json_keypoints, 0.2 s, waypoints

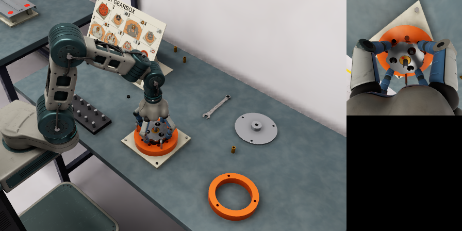R 398 -323 926, 0 0 -100, 20 -98 0, 92, tips 0 -55 157, 56 0 157, 0 57 157, -56 0 157. Base. Camera -260 -983 1966, 52 45 -72, 66 -75 0
{"arm": {"points": [398.1, -323.1, 1045.9, 386.6, -267.9, 926.0, 409.6, -377.8, 925.8], "thumb": [0.0, -54.6, 157.1], "index": [55.8, 0.0, 157.2], "middle": [0.0, 56.6, 157.2], "ring": [-56.0, 0.0, 157.3]}, "base": [0.0, 0.0, 0.000]}

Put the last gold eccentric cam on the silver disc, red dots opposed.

{"arm": {"points": [398.2, -323.1, 1047.9, 386.0, -275.7, 928.0, 410.2, -370.0, 927.8], "thumb": [0.0, -35.4, 153.4], "index": [25.1, 0.0, 150.3], "middle": [0.0, 25.8, 150.9], "ring": [-24.4, 0.0, 150.4]}}
